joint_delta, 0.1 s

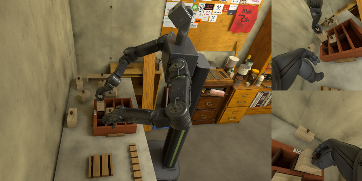R joints 64 7 -94 80 28 -77 92, 539 63 176, 0 3 -100, 99 -12 0, 7, tips 12 30 104, 20 50 105, 4 49 105, -9 36 47, -18 35 42. L joints 59 85 -84 110 100 -34 -35, 430 342 228, 0 0 -100, -68 73 0, 30, tips 12 -18 104, 20 -60 105, 5 -61 105, -9 -34 56, -18 -33 50. Torso joints 941. Base. Camera 338 1079 1068, -3 -79 -61, -100 -2 9

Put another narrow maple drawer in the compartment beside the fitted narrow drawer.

R496499498496496504501493t501513496i499492497m500495497r500500500l500500500 L500500500500500500501499t500500500i500500500m500500500r500500500l500500500 B500500500
